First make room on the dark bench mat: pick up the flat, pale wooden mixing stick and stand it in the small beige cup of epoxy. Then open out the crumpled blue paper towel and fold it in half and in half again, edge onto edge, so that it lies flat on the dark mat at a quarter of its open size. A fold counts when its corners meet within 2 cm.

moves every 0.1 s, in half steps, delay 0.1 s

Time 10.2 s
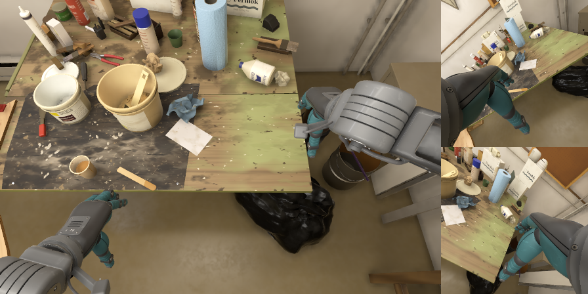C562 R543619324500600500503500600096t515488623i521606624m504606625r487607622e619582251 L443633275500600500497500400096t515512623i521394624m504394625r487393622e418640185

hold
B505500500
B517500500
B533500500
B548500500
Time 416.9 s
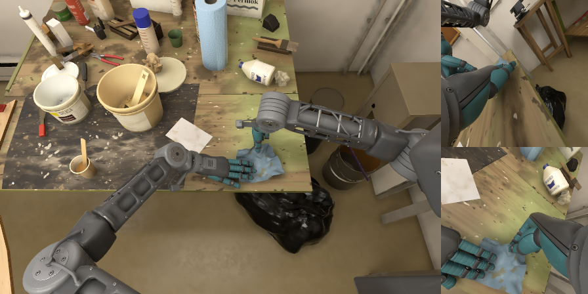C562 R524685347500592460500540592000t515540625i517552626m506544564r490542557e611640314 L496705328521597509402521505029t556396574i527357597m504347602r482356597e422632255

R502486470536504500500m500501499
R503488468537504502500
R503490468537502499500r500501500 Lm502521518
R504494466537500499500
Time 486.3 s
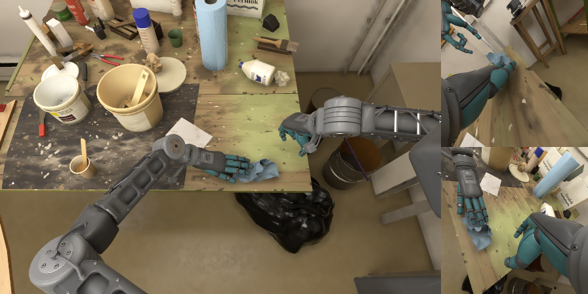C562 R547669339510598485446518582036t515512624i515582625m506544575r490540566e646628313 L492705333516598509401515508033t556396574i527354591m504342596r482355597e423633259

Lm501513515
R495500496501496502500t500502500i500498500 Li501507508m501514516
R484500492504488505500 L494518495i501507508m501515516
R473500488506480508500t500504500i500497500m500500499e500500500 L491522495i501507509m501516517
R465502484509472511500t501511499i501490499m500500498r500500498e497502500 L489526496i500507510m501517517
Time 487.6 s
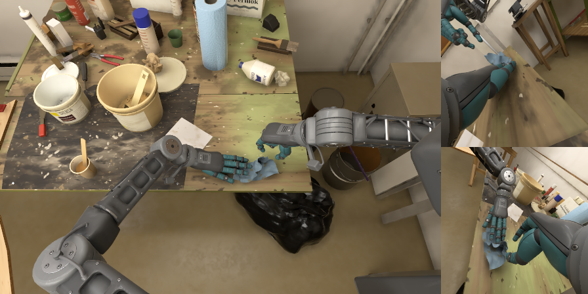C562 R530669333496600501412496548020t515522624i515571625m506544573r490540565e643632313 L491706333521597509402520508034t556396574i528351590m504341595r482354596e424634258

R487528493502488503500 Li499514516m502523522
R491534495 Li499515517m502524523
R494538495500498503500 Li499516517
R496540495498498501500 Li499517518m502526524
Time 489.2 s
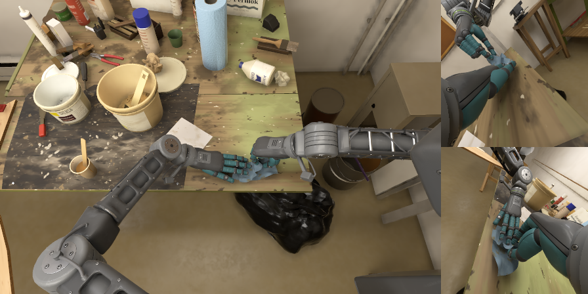C562 R525682332492600503407492537003t515533624i516558626m506544574r490540566e641638311 L492705333523597509403522509030t556396574i527355595m504345600r483355598e424634258

Rt500504500i500495500 Li497524520
Rt500504500i501494499 Li497525520
Rt500505500i501494499
Rt500505500i501494499 Li497525521
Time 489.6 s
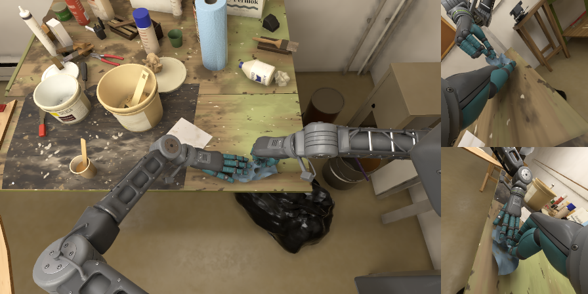C562 R525682332492600503407492537000t515536624i516553626m506544574r490540566e641638311 L492705333523597509403522509030t556396574i527356595m504345600r483355597e424634258

Rt500505500
Rt500507500 Li497525521m503530523
Ri500499499
Rt501512496i502490497m500500499r500500499 Li497526521
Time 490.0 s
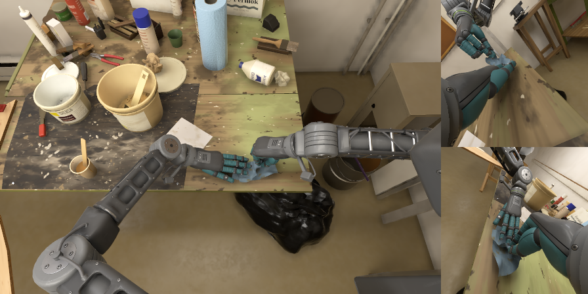C562 R525682332492600503407492537000t515538626i517552626m506544574r490540566e641638311 L492705333523597509403522509030t556396574i527356596m504346601r483355597e424634258

Rt502520491i503480492m500500497r500500497
Rt503525488i505473488
Rm500500497r500500497 Lm504529523
Rm500500497r500500497
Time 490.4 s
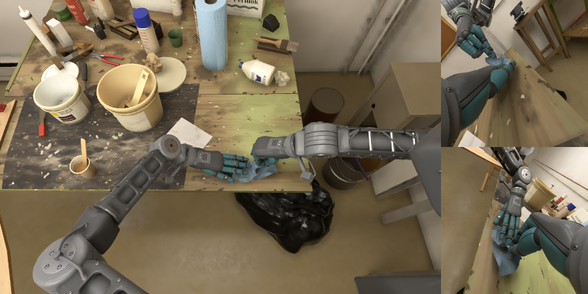C562 R525682332492600503407492537000t515539625i517551625m506544571r490540563e641638311 L492705333523597509403523509030t556396574i527356596m504346601r483355597e424634258

Rm500500497 Li497526520
R498500497m500500497r500500497
Rm500500497r500501497
Rm500500497 Lm504529522
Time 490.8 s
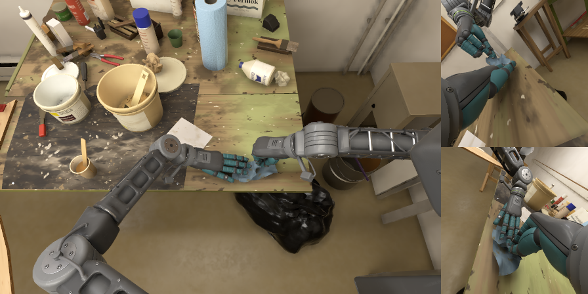C562 R525682332492600503407492537000t515539625i517551625m506544568r490540560e641638311 L492705333523597509403523508029t556396574i527356597m504346602r483355597e424634258

R498502497m500500497r500501498
Rm500500497r500501498 Li496525520
Rm500501498
Rr500501499
R499500498501500502500m500501499r500501499
R505502496503502508500r500501499
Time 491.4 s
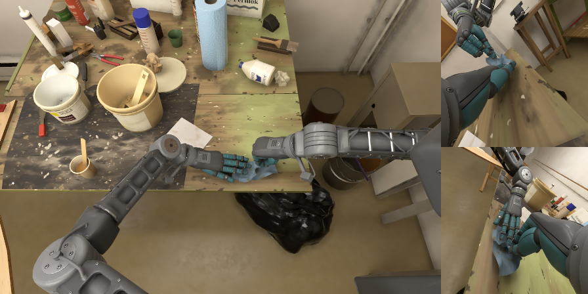C562 R525683332492600503407492537000t515539625i517551625m506545563r490542556e641638311 L492705334523597509403523509029t556396574i527357597m504347602r483355597e424634258

R509506493505504514500
R517508489507504522500
R521510488511506527500 Lm504528521
R524510489512506529500
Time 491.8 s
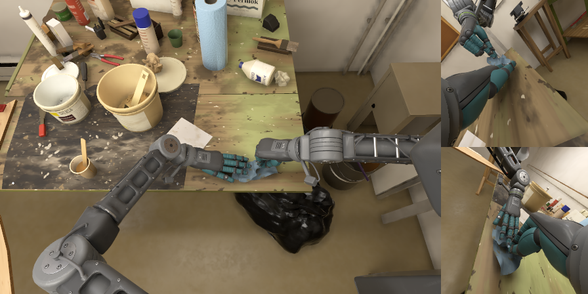C562 R526683331484599507409483538000t515539625i517550625m506545563r490543555e646641308 L492705334523597509403523509029t556396574i527357597m504347602r483355597e424634258

R520512487511506527500
R517512489510506523500 Li496525519
R514514489508506519500t503527489
R513516490508508517500
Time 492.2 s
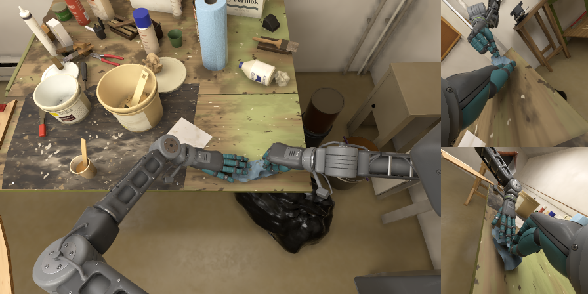C562 R530685330467593515415464539000t515539625i517550625m506545563r490543555e656648299 L492705334523597509403523509029t556396574i527356597m504347602r483355597e424634258

R513516490508508517500
R513516490508506517500 Lm505528521
R513514490508506517500
R511512491507506515500
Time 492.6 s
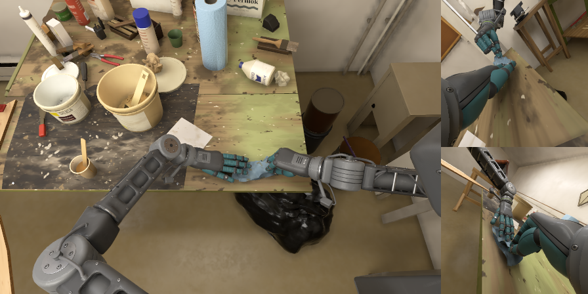C562 R532688328458588522422452541000t515539625i517550625m506545563r490543555e660655290 L492705333523597509403523509029t556396574i527357597m504347602r483355597e424634258

R508510491506506511500
R505506494 Lm505527521
hold
R502500496501500502500
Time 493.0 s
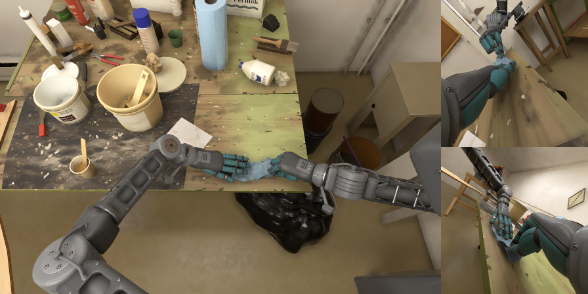C562 R534689328452583527427445541000t515539625i517550625m506545563r490543555e662661282 L492705334523597508403523508029t556396574i527357597m504347602r483355597e424634258

Li495524519
hold
hold
R505502496495500494500
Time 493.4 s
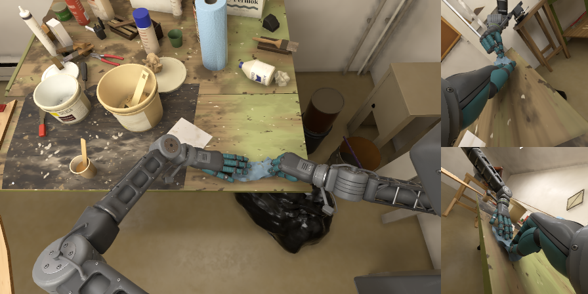C562 R534689328451583528428444540000t515539625i517550625m506545563r490543555e663661282 L492705334523597508403523509029t556396574i527357597m504347602r483355597e424634258

R509502498491500489500
R510500497489500483500t502519492i503484493m500499503r500499502
R509500495488500479500t501507497i501496498m500498507r500499505 Li496524519
R509500493486500475500t500493499i499510500m500499507r500500507e493458546
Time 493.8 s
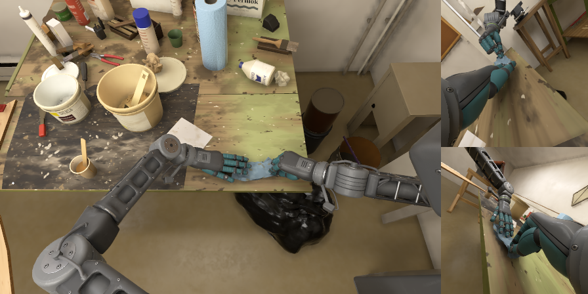C562 R535690327459588523423453544000t514541625i517554626m506544566r490542558e662656287 L492705334523597508403522509029t556396574i527357597m504346602r483355597e424634258

R508500494485500474500t501496500i499504499m500499508r500500507 Li496523519
R505498494486500475500t501485500i499512498m500500506r500499505 Lm506527521
R498498494486500475500t500493500i499506500m500500502r500498504
R499498496488500474500t500490500i499510500m500500501
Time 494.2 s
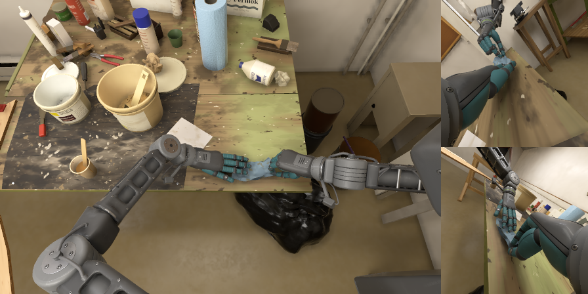C562 R537690327473595515418469547006t515532624i516562625m507543574r490541565e661651293 L492705334523597509403523509029t556396574i527356596m504346601r483355597e424634258

R499498498486500473500t500494500
R498496497483498472500t500492500i500508500
R498496497483498472500t500495500
R500494497485500474500t500493500i500507500 Lm506527522
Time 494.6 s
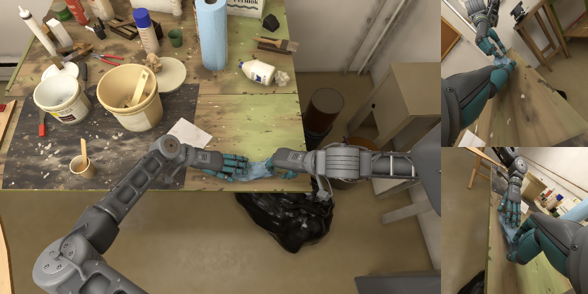C562 R538689326491599505413489549019t515523624i515570625m507543574r490540566e654646301 L492705334523597509403523508029t556396574i527356596m504346601r483355597e424634258

R499494496485500474500i500506500
R498498497485500474500t500495500
R498502497487500477500 Li495524520
R499510496492500483500 Lm505527522
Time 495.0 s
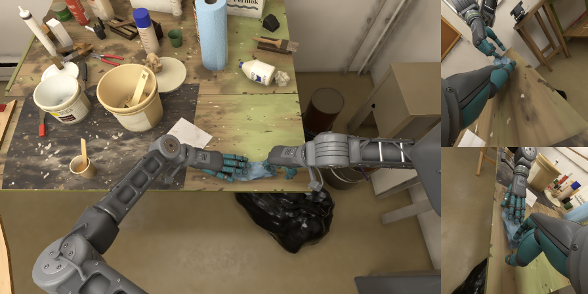C562 R538688326510599494414512549028t515517624i515577625m507543574r490540566e645641308 L492705334523597509403522508030t556396574i527356596m504346601r483355597e424634258

R502518496494500489500
R505518494
R510514490498500497500
R515508486 Li495525520
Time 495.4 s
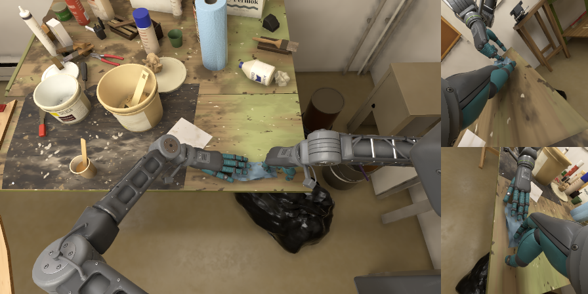C562 R539691325514599491414517549030t515516624i515579625m507543574r490540566e643642309 L492705334523597509403522508030t556396574i527356596m504346601r483355597e424634258

R516506485
R516504485i500496500 Lm506528522
R515500486 Li495526520
R513496487i500498501
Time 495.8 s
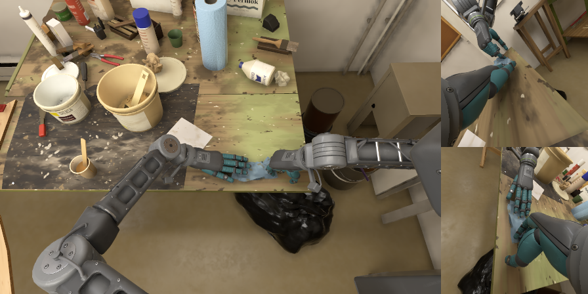C562 R542691323515598491414518549029t515516624i515577625m507543574r490540566e646642308 L492705334523597509403522508030t556396574i527356596m504346601r483355597e424634258

R511490489
R511478491i500501500
R512468496
R514454499e515472506
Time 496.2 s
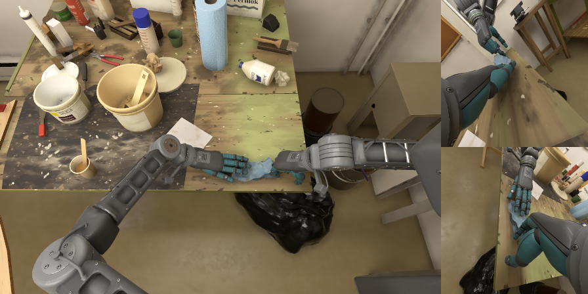C562 R545688322515598491414518549029t515516624i515577626m507543574r490540566e649641307 L492705334523597509403523508029t556396574i527357597m504347602r483355597e424634258

R517444502
R518446504
R514458502
R508476501
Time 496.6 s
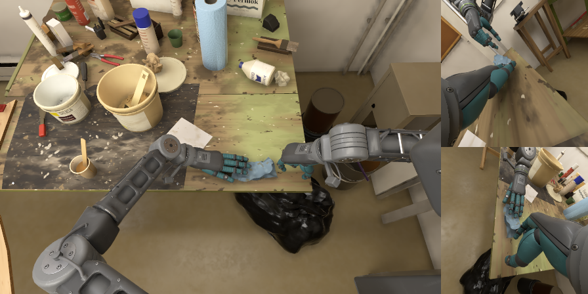C562 R548678322515598491414518549029t515516624i515577625m507543574r490540566e652636308 L492705334523597509403523508029t556396574i527357597m504347602r483355597e424634258

Lm506526520
hold
hold
R499502506501498502500
R499502516502498503500
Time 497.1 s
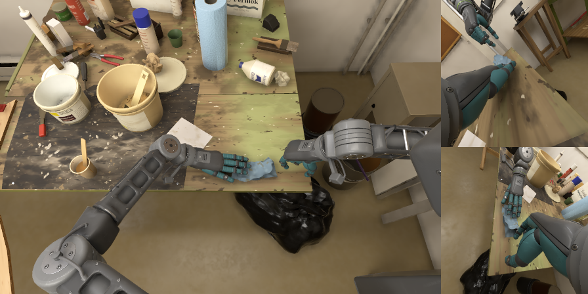C562 R549676323515598491414517548029t515516624i515577625m507543574r490540566e653634308 L492705334523597509403523508029t556396574i527357597m504347602r483355597e424634258

R501502530502496506500 Li496525519
R501502537503494508500
R502504544505494509500
R503504543505494509500
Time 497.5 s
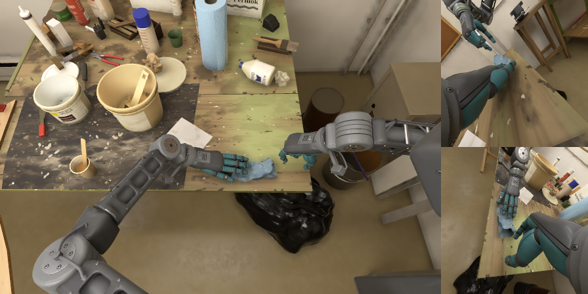C562 R549676329512599494412513546029t515516624i515577625m507543574r490540566e654634307 L492705334523597509403523508029t556396574i527357597m504347602r483355597e424634258

R503504536503494508500 Li495524519
R501502524504496505500
R499502511502498503500
hold
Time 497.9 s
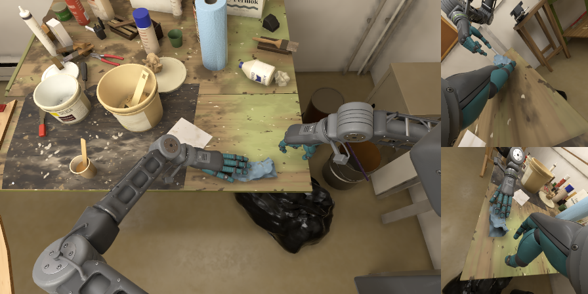C562 R550677337507600497410508543029t515516624i515577625m507543574r490540566e655635306 L492705334523597509403523508029t556396574i527357597m504347602r483355597e424634258

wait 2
L487536490
L491530489
L495520491
L501512492e500482513
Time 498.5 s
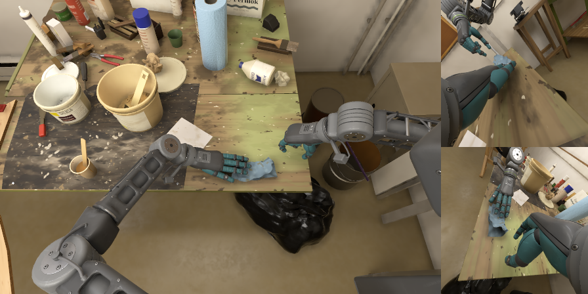C562 R550677337507600497410508543029t515516624i515577625m507543574r490540566e656635306 L492704333522597508403522508028t556396574i527358598m504348603r483355597e423634258

L504506492i496521516m506523518
L504500492i496517513m506520515
L505496494i496513510m506516512
L505490494i496510507m506512509
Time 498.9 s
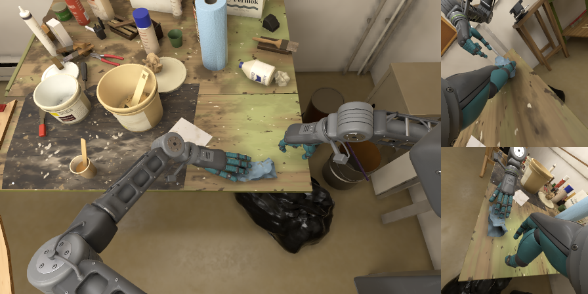C562 R550677337507600497410508543029t515516624i515577625m507543574r490540566e656635306 L494701333519598508402519508019t556396574i526367607m504356611r483355597e423632259

L504484495i496507505m506509507
L499476496i497502501
L496466498i500495497m502501501
R500500500 L487458500i503489491m500494495
